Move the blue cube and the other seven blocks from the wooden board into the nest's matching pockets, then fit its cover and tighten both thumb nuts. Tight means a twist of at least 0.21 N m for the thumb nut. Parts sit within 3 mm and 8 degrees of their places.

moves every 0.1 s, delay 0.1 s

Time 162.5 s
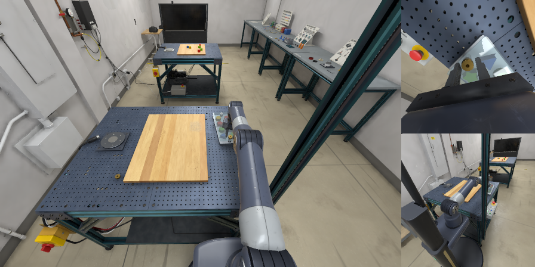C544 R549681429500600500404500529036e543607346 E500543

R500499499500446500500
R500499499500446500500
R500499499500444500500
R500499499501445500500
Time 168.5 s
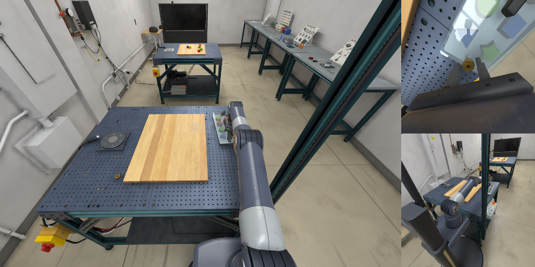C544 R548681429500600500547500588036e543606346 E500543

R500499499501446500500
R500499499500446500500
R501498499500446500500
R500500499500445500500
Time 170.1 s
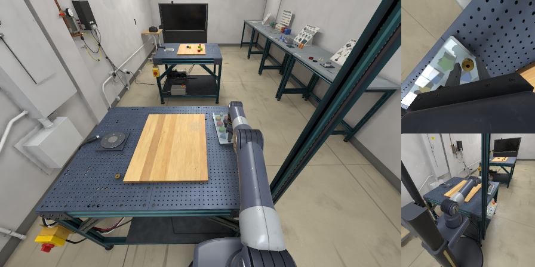C544 R548681429500600500470500405036e543606346 E500543

R500500499500446500500
R501499499501445500500
R501499499501446500500
R500499499500446500500
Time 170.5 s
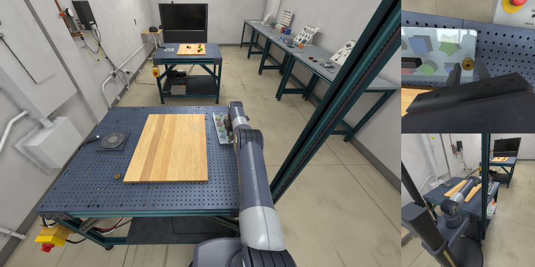C544 R548681429500600500550500413036e543606346 E500543

R500499499500446500500
R500499499500450500482
R501499499
R500500499501503500500
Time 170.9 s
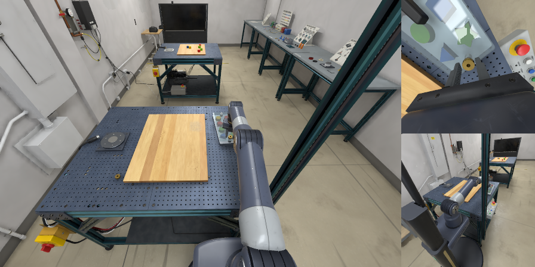C544 R548681429500600500596500471030e543606346 E500543

R499500499501529500500
R499500499500547500500
R499500499500554501500
R500500499500556501500
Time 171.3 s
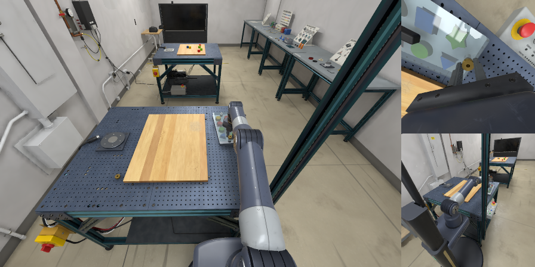C544 R548681429501600500571500430027e543606346 E500543

R500500499500556500500
R500500499500555500500
R499500499500554501500
R499500499500555501500
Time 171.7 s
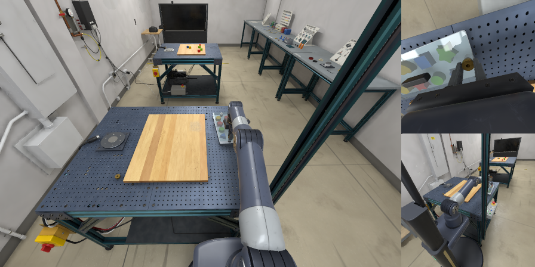C544 R549681429501600500495500400026e543606346 E500543

R499500499500555501500
R499500499500555500500
R499500499500556500500
R499500499500554501500
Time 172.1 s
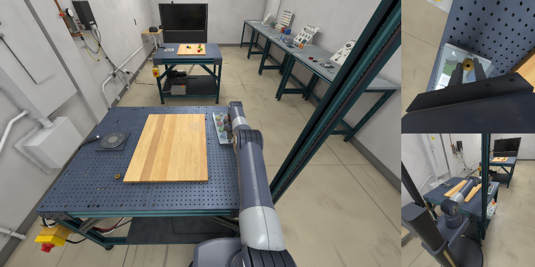C544 R548681429501600500422501437026e543606346 E500543

R499500499500554501500
R499500499500555501500
R499500498501555501500
R499500498501555500500
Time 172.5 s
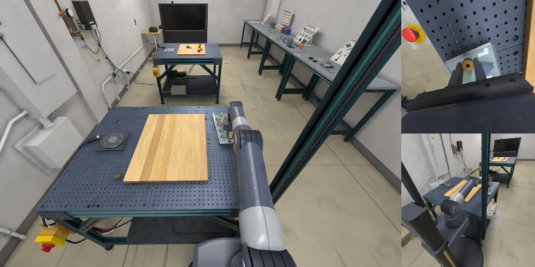C544 R549681429501600500401501515026e543607346 E500543

R499500498500555501500
R499500498499555501500
R499500499500555501500
R499500499500555501500
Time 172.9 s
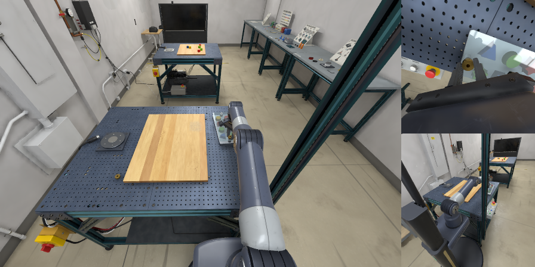C544 R549681429501600500444500583026e543606346 E500543

R499500499500555501500
R499500499500555501500
R499500499500554500500
R499500499500554500500
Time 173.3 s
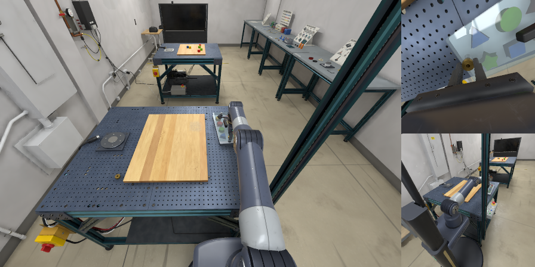C544 R549681429501600500524500597026e543606346 E500543

R499500499500554500500
R499500499501554500500
R499500499501554500500
R499500499500552501500
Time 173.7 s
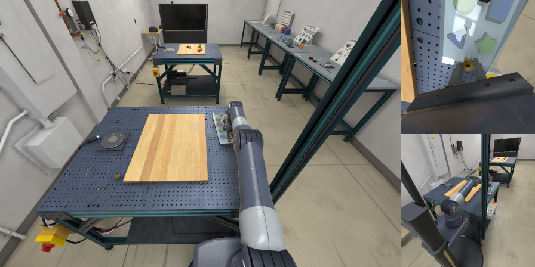C544 R549681429501600500587499549026e543606346 E500543

R499500499500533501500
hold
R499500499500502500500
hold
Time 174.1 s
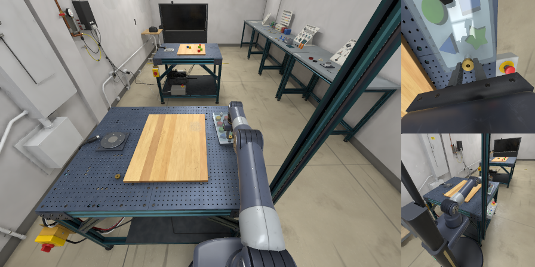C544 R549681429501600500599499511026e543606346 E500543

hold
R499500499500494500515
R499500499500485500509
R499500499500468500500
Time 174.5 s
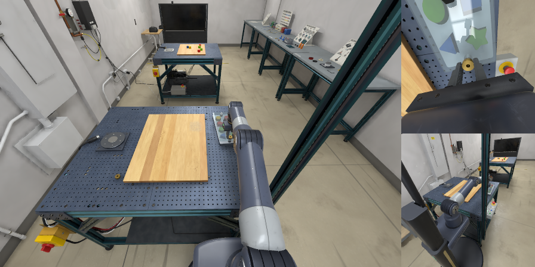C544 R548681429501600500599499517032e543606346 E500543

R501499499500453500500
R501499499500447500500
R501499499500445500500
R500499499500445500500
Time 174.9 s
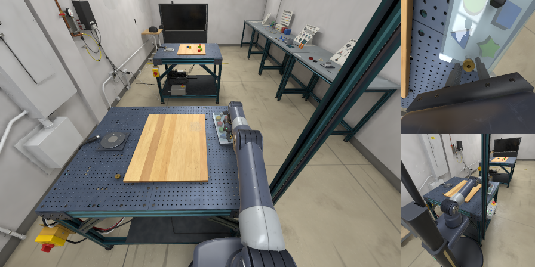C544 R548681429501600500565500576035e543607346 E500543

R500499499500445500500
R500499499500445500500
R501499498500445500500
R501499498500445500500
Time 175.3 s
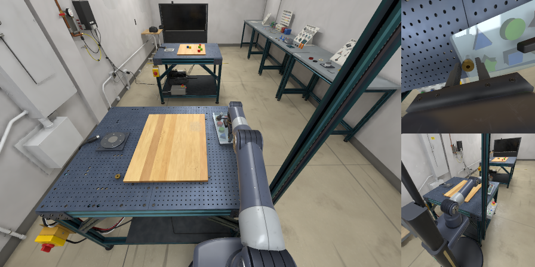C544 R548681429501600500487500599035e543607346 E500543

R500499499500445500500
R500499500500446500500
R500499499500446500500
R501499498500445500500
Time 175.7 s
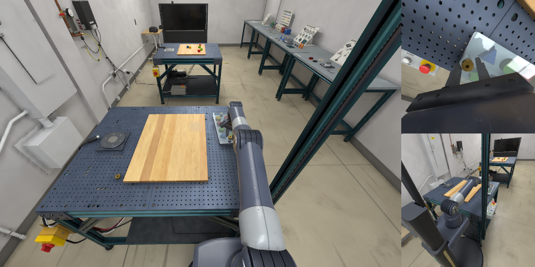C544 R548681429501600500418500558035e543606346 E500543

R501499499500444500500
R500499499500445500500
R500499499500446500500
R500499499500446500500
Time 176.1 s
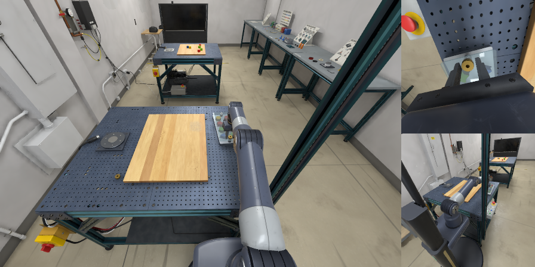C544 R548681429501600500403501477035e543606346 E500543

R500499499500445500500
R500499499500445500500
R500499499500445500500
R501500498500445500500
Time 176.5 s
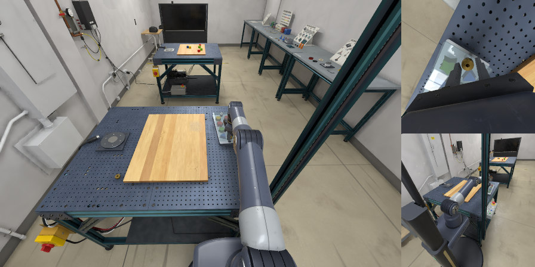C544 R548681429500600500451500413035e543606346 E500543

R501499498500445500500
R500499499501446500500
R500499499501445500500
R500499499500445500500
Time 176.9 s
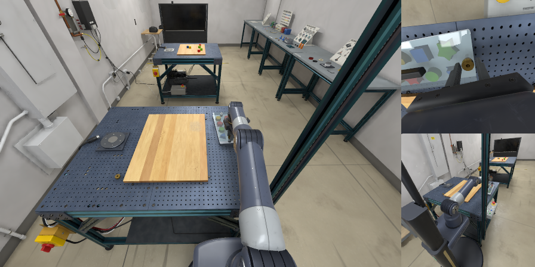C544 R548681429500600500531500405035e543606346 E500543

R500499499500445499500
R500499500501446500500
R500499499500451500483
R501499499
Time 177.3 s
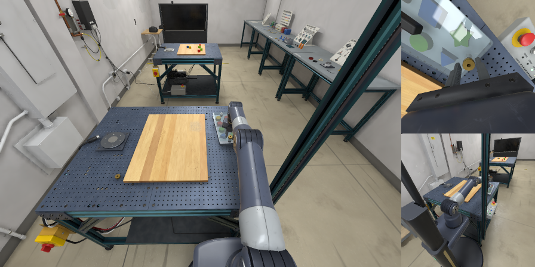C544 R548681429500600500591500458035e543606346 E500543

R500499499500501500500
R499499500501528500500
R500499499501547500500
R500499499500555501500
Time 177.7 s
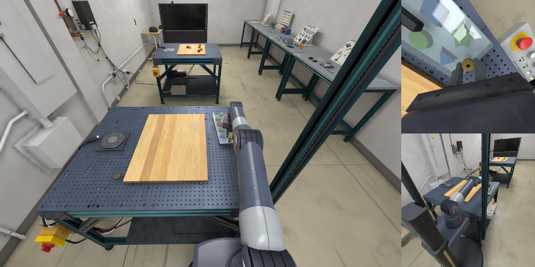C544 R548681429501600500585499447027e543606346 E500543

R500499499500556501500
R500499499500555500500
R499499499500555500500
R499499499500555500500
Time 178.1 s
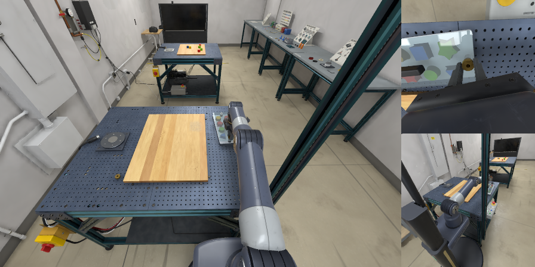C544 R549681429501600500516500401027e543606346 E500543

R500499499500554500500
R500499499500555500500
R500499499500554500500
R500499499501554500500
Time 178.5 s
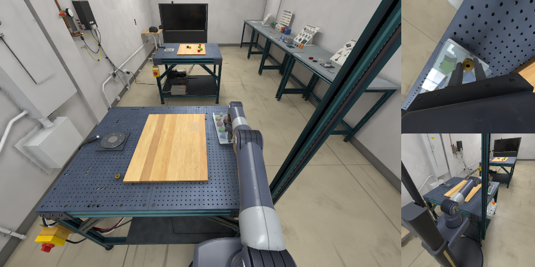C544 R549681429501600500438500422026e543607346 E500543

R499499499501555500500
R499499498500555501500
R499499498500555501500
R499499498500554501500
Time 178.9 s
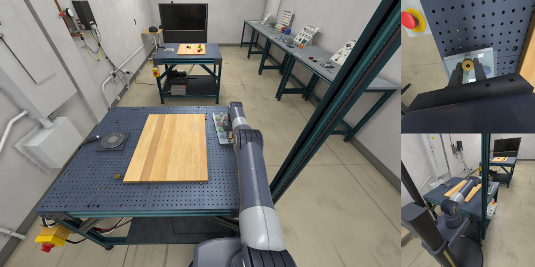C544 R549681429501600500400501493027e543606346 E500543

R499499498500554501500
R499499498500554501500
R499499498500556501500
R499499499500556501500
